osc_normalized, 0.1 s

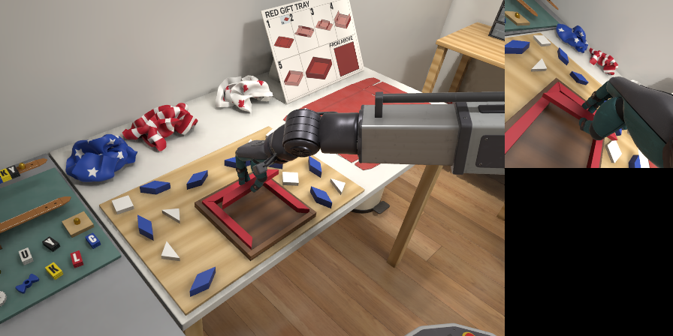R 577 466 880, 4 1 -100, 98 21 4, 15, tips 14 32 122, 24 61 123, 6 62 122, -8 28 65, -17 31 56. Base. Camera -9 816 1492, 66 -40 -64, -49 -87 4

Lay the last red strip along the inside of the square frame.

[-0.175, -0.039, -0.028, 0.000, 0.000, 0.000, 0.99, 0.000, 0.000, 0.000, 0.000, 0.000, 0.000, 0.000, 0.000, 0.000, 0.000, 0.000, 0.000, 0.000, 0.000, 0.000, 0.000, 0.000, 0.000]
